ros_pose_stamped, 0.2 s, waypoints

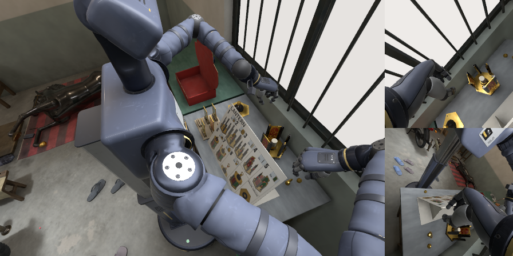R 439 -246 1124, -2 7 -100, -79 61 6, 7, tips 15 31 125, 16 62 125, 6 43 74, -10 40 66, -21 39 60. L 525 106 1099, 11 -2 -99, -95 29 -11, 10, tips 15 -29 124, 15 -65 125, 7 -43 75, -10 -40 66, -21 -39 59. Base. Camera 107 -386 1733, 7 60 -79, 95 -29 -14
right_pose: {position: {x: 0.4394, y: -0.2458, z: 1.1238}, orientation: {x: -0.439, y: 0.897, z: 0.038, w: 0.005}}
right_gripper: {position: 0.0068}
right_thumb: {thumb_x: 0.0155, thumb_y: 0.0309, thumb_z: 0.1246}
right_index: {index_x: 0.0157, index_y: 0.0620, index_z: 0.1251}
right_middle: {middle_x: 0.0065, middle_y: 0.0433, middle_z: 0.0743}
right_ring: {ring_x: -0.0097, ring_y: 0.0402, ring_z: 0.0661}
right_little: {little_x: -0.0213, little_y: 0.0387, little_z: 0.0600}
left_pose: {position: {x: 0.5246, y: 0.1061, z: 1.0991}, orientation: {x: -0.594, y: 0.802, z: -0.039, w: 0.039}}
left_gripper: {position: 0.0101}
left_thumb: {thumb_x: 0.0151, thumb_y: -0.0291, thumb_z: 0.1241}
left_index: {index_x: 0.0153, index_y: -0.0650, index_z: 0.1254}
left_middle: {middle_x: 0.0067, middle_y: -0.0434, middle_z: 0.0746}
left_ring: {ring_x: -0.0095, ring_y: -0.0399, ring_z: 0.0658}
left_little: {little_x: -0.0209, little_y: -0.0392, little_z: 0.0594}
base: {forward: 0.0000, left: 0.0000, turn_left: 0.000}

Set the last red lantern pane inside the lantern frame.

right_pose: {position: {x: 0.4395, y: -0.2459, z: 1.1238}, orientation: {x: -0.440, y: 0.897, z: 0.037, w: 0.005}}
right_gripper: {position: 0.0070}
right_thumb: {thumb_x: 0.0154, thumb_y: 0.0310, thumb_z: 0.1246}
right_index: {index_x: 0.0156, index_y: 0.0619, index_z: 0.1251}
right_middle: {middle_x: 0.0064, middle_y: 0.0434, middle_z: 0.0745}
right_ring: {ring_x: -0.0098, ring_y: 0.0402, ring_z: 0.0662}
right_little: {little_x: -0.0211, little_y: 0.0386, little_z: 0.0600}
left_pose: {position: {x: 0.5027, y: 0.1188, z: 1.1070}, orientation: {x: -0.469, y: 0.882, z: -0.042, w: 0.030}}
left_gripper: {position: 0.0099}
left_thumb: {thumb_x: 0.0152, thumb_y: -0.0289, thumb_z: 0.1242}
left_index: {index_x: 0.0148, index_y: -0.0644, index_z: 0.1247}
left_middle: {middle_x: 0.0066, middle_y: -0.0434, middle_z: 0.0747}
left_ring: {ring_x: -0.0096, ring_y: -0.0398, ring_z: 0.0658}
left_little: {little_x: -0.0214, little_y: -0.0392, little_z: 0.0587}
